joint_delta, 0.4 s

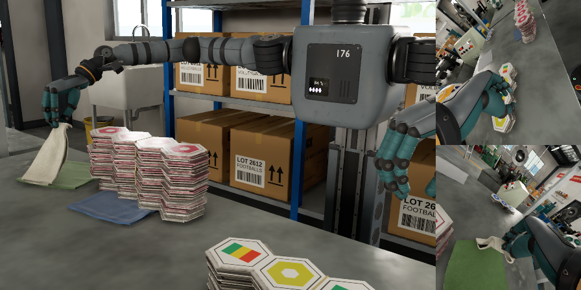R joints 71 95 -76 70 119 -37 -33, 443 -579 147, 29 -2 -96, 95 -9 29, 1, tips 16 38 125, 23 54 127, 7 52 127, -13 47 121, -27 49 109. L joints 88 73 -75 94 116 -76 -44, 430 265 183, 0 0 -100, -42 91 -1, 23, tips 15 -28 124, 21 -66 125, 4 -66 125, -13 -66 122, -28 -68 110. Torso joints 655. Camera 960 382 369, -74 -62 -27, -64 77 0

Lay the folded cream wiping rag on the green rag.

R519512470492541486451499t505540479i496473487m498486493r500501500l500500500 L504498502498500495502499t500500500i500500500m500500500r500500500l500500500 T497
